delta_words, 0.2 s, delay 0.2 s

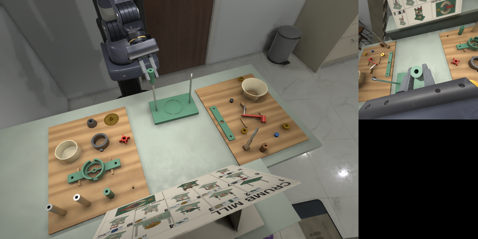R -100 504 552, 36 68 -64, -88 1 -48, 23. Base. Camera 1582, 0 82 58, 100 0 0

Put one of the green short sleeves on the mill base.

R down 9 close 7 B500500500
